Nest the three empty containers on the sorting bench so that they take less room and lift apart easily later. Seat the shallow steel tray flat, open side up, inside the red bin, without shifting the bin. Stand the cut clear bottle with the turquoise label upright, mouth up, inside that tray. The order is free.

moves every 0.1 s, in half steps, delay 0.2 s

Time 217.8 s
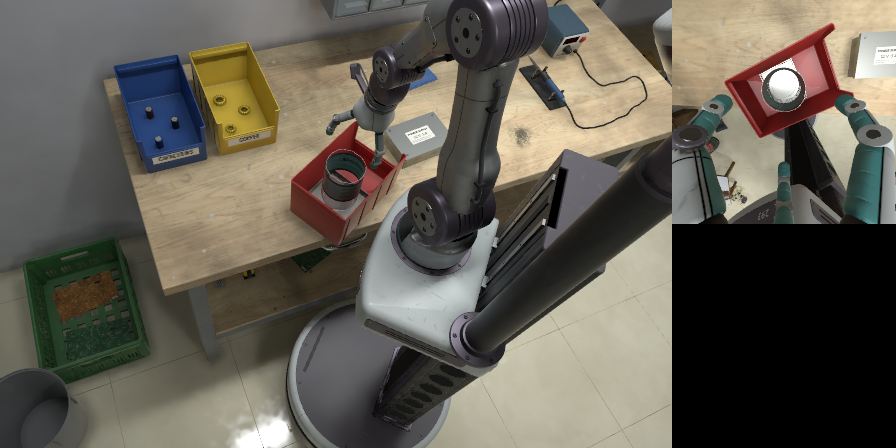C559 R539697415491598517599510494109t500439623i552530623m447530623e558595376

hold
hold
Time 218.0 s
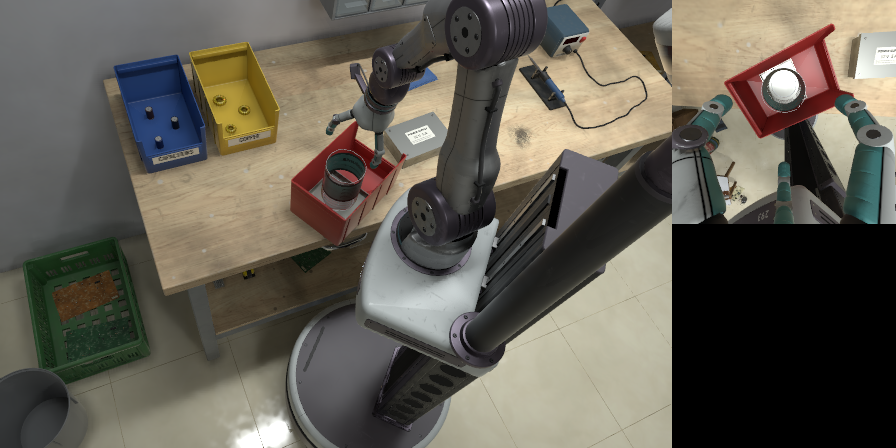C559 R538697415492598517599510494109t500439623i552530623m447530623e558595376

hold
hold
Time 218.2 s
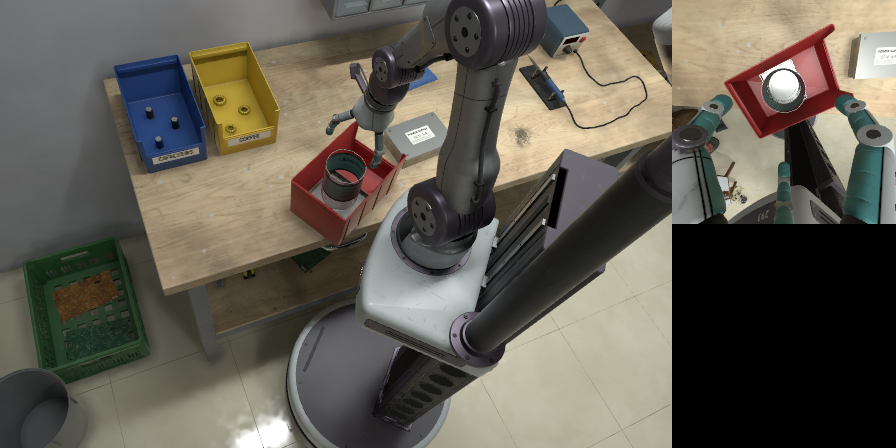C559 R538697415492598517599510494109t500439623i552530623m447530623e558595376

hold
hold
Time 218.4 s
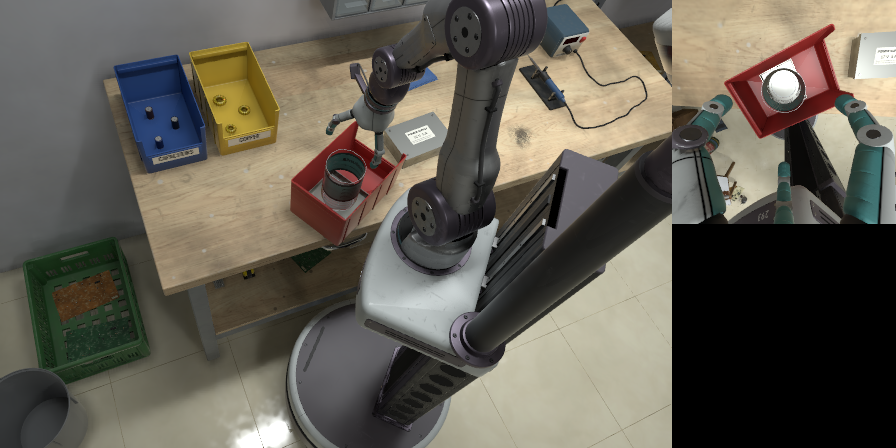C559 R538697415492598517599510494109t500439623i552530623m447530623e558595376

hold
hold
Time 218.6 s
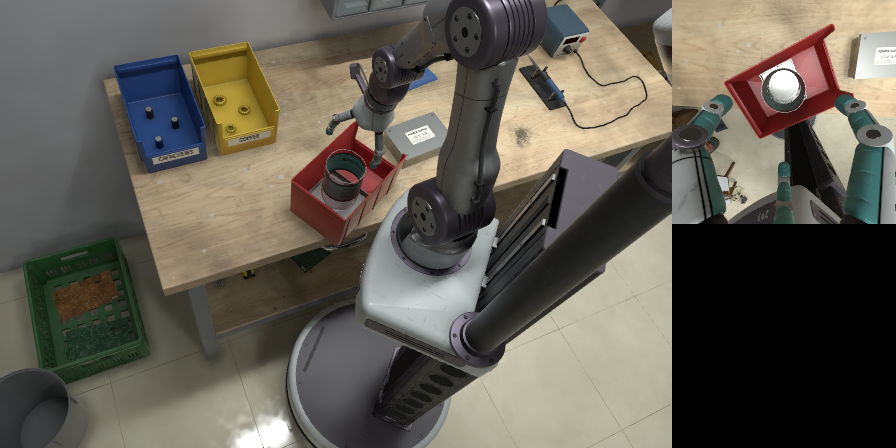C559 R538697415492598517599510494109t500439623i552530623m447530623e558595376

hold
hold
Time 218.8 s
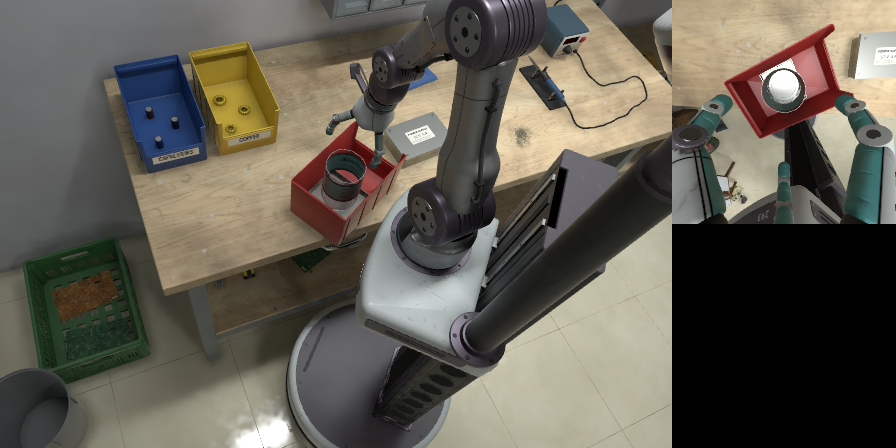C559 R538697415492598517599510494109t500439623i552530623m447530623e558595376

done
